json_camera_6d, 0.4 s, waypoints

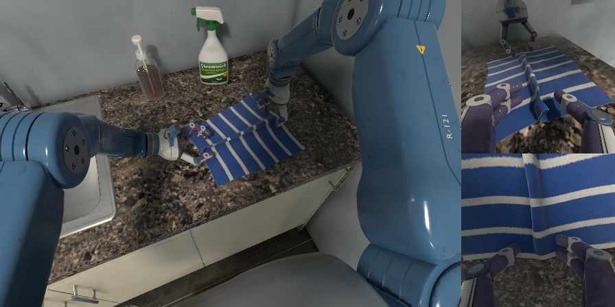R 135 -125 817, -1 55 83, -49 -73 48, 55, tips 0 -36 145, 12 36 147, -12 36 146. L -72 -27 738, 86 -1 50, 24 89 -39, 49, tips 0 34 145, 12 -32 146, -12 -32 146. Camera 631, 1 -57 -82
{"right": {"position": [0.135, -0.125, 0.817], "rotation": [-0.869, 0.409, -0.277, -0.494, -0.727, 0.477], "gripper": 0.055, "thumb": [0.000, -0.036, 0.145], "index": [0.012, 0.036, 0.147], "middle": [-0.012, 0.036, 0.146]}, "left": {"position": [-0.072, -0.027, 0.738], "rotation": [0.444, -0.457, -0.770, 0.237, 0.889, -0.391], "gripper": 0.049, "thumb": [0.000, 0.034, 0.145], "index": [0.012, -0.032, 0.146], "middle": [-0.012, -0.032, 0.146]}}

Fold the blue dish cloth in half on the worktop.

{"right": {"position": [0.133, -0.115, 0.828], "rotation": [-0.872, 0.406, -0.274, -0.490, -0.733, 0.472], "gripper": 0.049, "thumb": [0.000, -0.031, 0.145], "index": [0.012, 0.031, 0.147], "middle": [-0.012, 0.031, 0.146]}, "left": {"position": [-0.070, -0.012, 0.753], "rotation": [0.455, -0.427, -0.781, 0.222, 0.904, -0.364], "gripper": 0.049, "thumb": [0.000, 0.033, 0.145], "index": [0.012, -0.032, 0.146], "middle": [-0.012, -0.032, 0.146]}}
